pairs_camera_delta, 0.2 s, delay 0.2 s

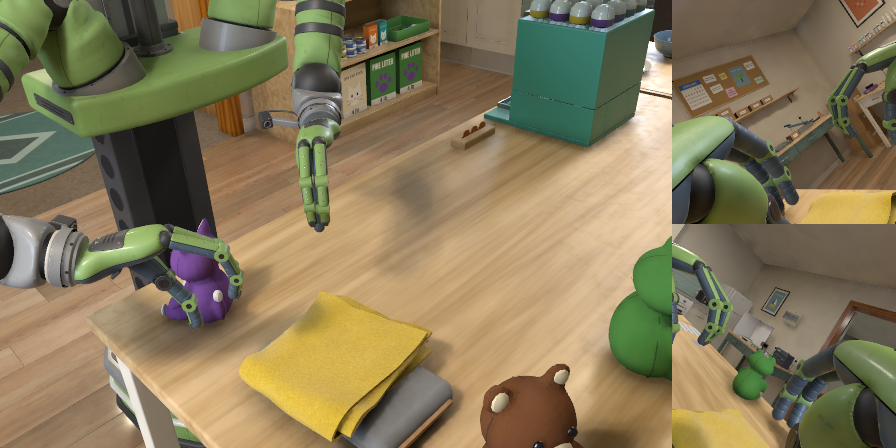R -149 92 749, 68 61 40, 73 -59 -34, 55, tips 15 6 146, 24 77 144, 6 77 143. L -24 -8 875, 9 99 -12, -2 12 99, 39, tips 15 -14 146, 23 -68 144, 6 -68 144. Camera 613, -6 -85 -53

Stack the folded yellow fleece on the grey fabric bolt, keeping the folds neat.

R: position x=+42 y=+89 z=-21 rotation rx=+0.0 ry=+2.0 rz=+1.4 grip=+5 thumb thumb_x=+0 thumb_y=-3 thumb_z=+0 index index_x=+0 index_y=+2 index_z=+0 middle middle_x=+0 middle_y=+2 middle_z=+0 | L: position x=+73 y=-17 z=+53 rotation rx=+2.6 ry=-1.3 rz=-0.6 grip=-1 thumb thumb_x=+0 thumb_y=+0 thumb_z=+0 index index_x=+0 index_y=+0 index_z=+0 middle middle_x=+0 middle_y=-1 middle_z=+0
